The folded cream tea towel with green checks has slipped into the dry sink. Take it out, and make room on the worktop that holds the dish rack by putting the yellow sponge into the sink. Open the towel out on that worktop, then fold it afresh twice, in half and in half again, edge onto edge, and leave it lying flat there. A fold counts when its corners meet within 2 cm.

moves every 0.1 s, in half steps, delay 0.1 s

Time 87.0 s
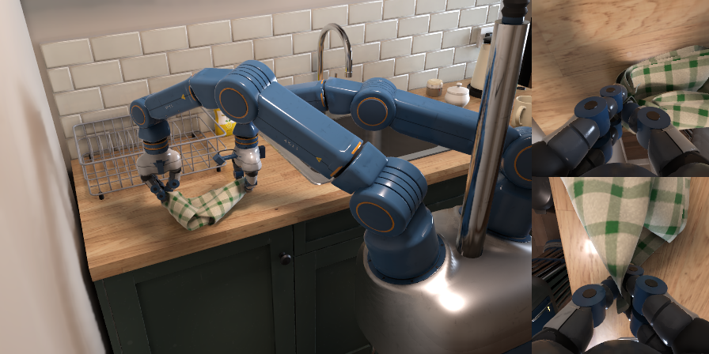C529 R479655531495600503462496592000t500493617i517508620m484508620e555593504 L427651520500600500596500527000t500506615i521498616m480495618e486573476

Lt500528503i494466505m505470503
Lt500543502i494451502m504454500
Lt500543499i497457498m502460498
Lt500528498i499471497m501471497
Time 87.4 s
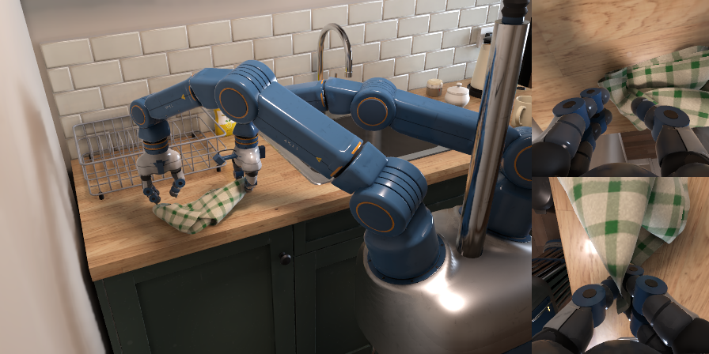C529 R479655531495600503462496592000t500493617i517508620m484508620e555593504 L427651520500600500596500527052t500538619i515464621m484464621e486573476

Lt500514497
Li500493498m500492498
hold
Lm500498499
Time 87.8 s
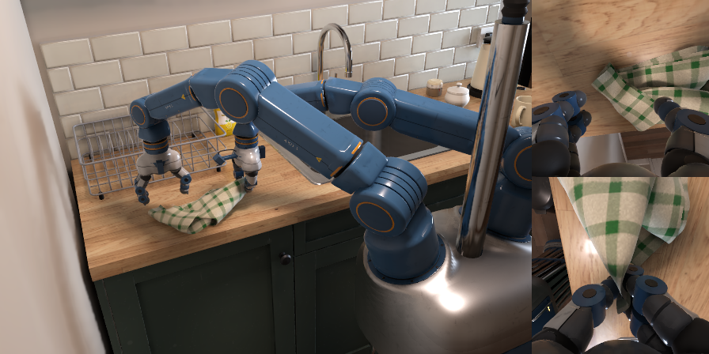C529 R479655531495600503462496592000t500493617i517508620m484508620e555593504 L427651520500600500596500527079t500552616i515451618m485451618e486573476

Li500499500
hold
R502492500500502502500
R504478501501506504500
R505456503502512507500
